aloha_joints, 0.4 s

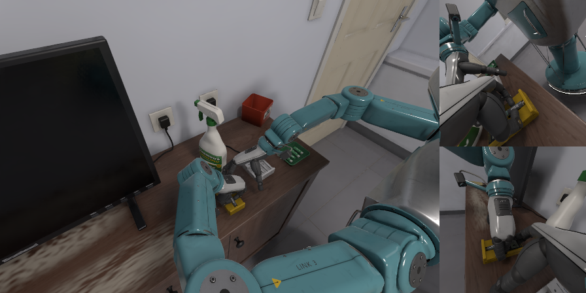R joints 106 -12 -90 77 -103 48 -121, 456 269 48, -34 33 -88, 73 69 -3, 96, tips 15 -12 123, 21 106 124, 4 106 125. L joints -20 109 24 110 138 -60 -81, 443 319 14, 0 0 -100, 5 100 0, 2, tips 18 -34 106, 19 -56 107, 6 -45 63. Torso joints 129. Camera 200 532 610, 57 -39 -73, -56 -83 0
[-0.345, 1.896, 0.424, 1.918, 2.411, -1.048, -1.415, 0.02, 0.018, -0.034, 0.106, 0.019, -0.056, 0.107, 0.006, -0.045, 0.063, 1.856, -0.201, -1.569, 1.341, -1.795, 0.829, -2.104, 1.00, 0.015, -0.012, 0.123, 0.021, 0.106, 0.124, 0.004, 0.106, 0.125, 0.129]

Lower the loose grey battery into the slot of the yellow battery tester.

[-0.322, 1.897, 0.433, 1.908, 2.419, -1.077, -1.405, 0.07, 0.018, -0.032, 0.107, 0.018, -0.062, 0.107, 0.006, -0.044, 0.069, 1.848, -0.214, -1.572, 1.311, -1.768, 0.845, -2.128, 1.00, 0.015, -0.012, 0.123, 0.021, 0.105, 0.124, 0.000, 0.110, 0.125, 0.129]
